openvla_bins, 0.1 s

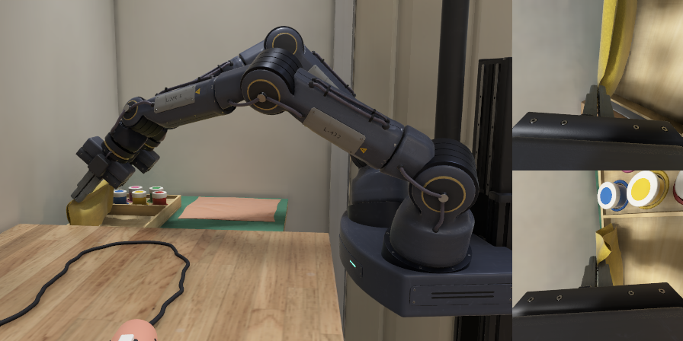R -357 21 1296, -66 72 20, 74 67 4, 2. L -378 52 1125, -66 72 20, 74 67 3, 2. Base. Camera 362, 0 -98 -17

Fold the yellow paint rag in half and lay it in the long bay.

135 135 129 127 129 123 0 135 135 129 128 129 123 0 128 128 128
